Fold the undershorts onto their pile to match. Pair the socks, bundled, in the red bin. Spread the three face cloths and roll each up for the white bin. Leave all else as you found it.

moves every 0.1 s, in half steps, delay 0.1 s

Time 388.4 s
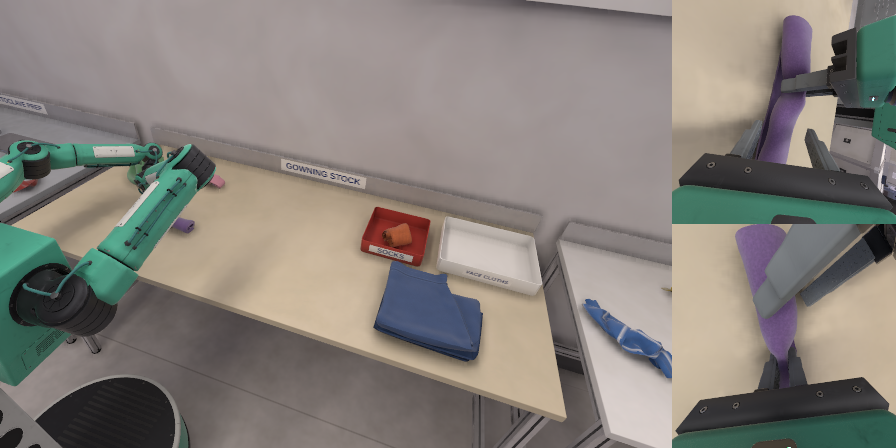C538 R359719522496598521538482591012e419619454 L343713532515573434475438426064e271650505

L502484505529500490500
L500480511527500491500
L488478527529500490500
L475474544532500488500e462466494
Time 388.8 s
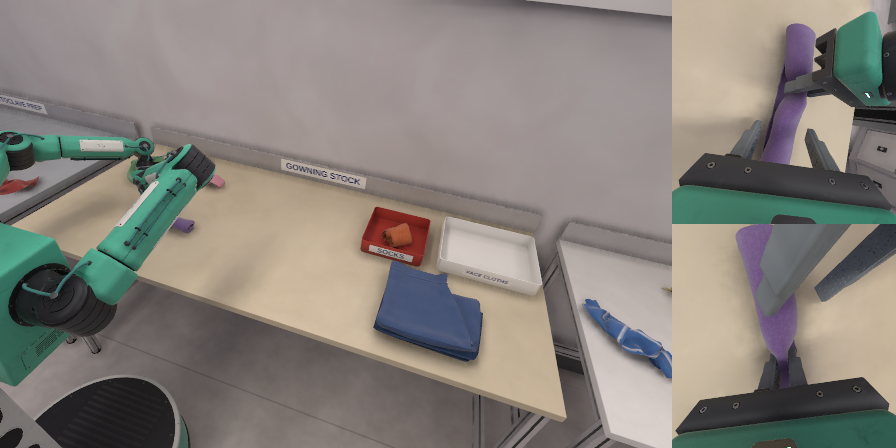C538 R359719522496598521538482591012e419619454 L343710535520584450471456415064e262642505

L459470553534500489500
L448464553531500490500
L441460538525500496500
L442458519520500503500
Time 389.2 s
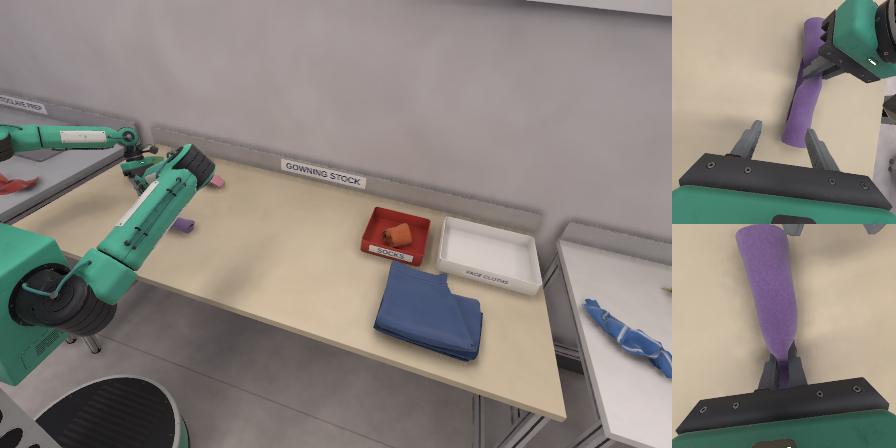C538 R358719522496598521538482591012e419619454 L334703546527592471468480407064e251634503

L445454505518500504500
L444448496517500506500e453458478
L441444487517500506500e450454473
L440440478517502506500e446452467
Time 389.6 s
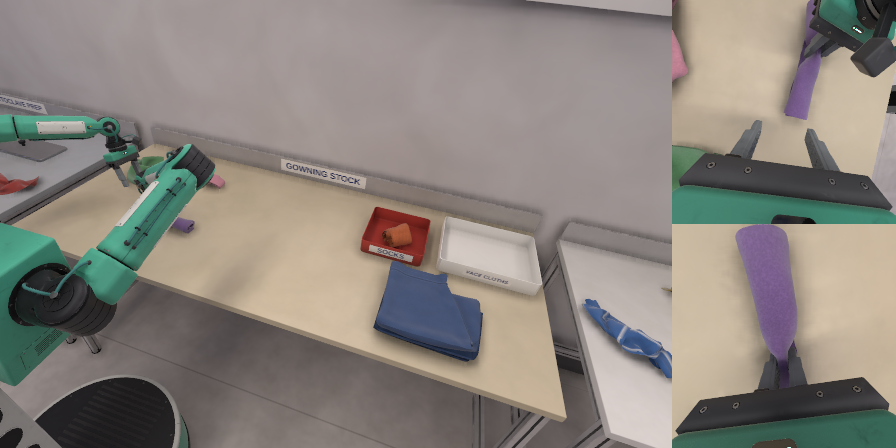C538 R358719522496598521538482591012e419619454 L321693547523596483469491405064e239626499

L438436466515502506500e439458463
L440436461514500507500
L462460471509500505500
L488484487
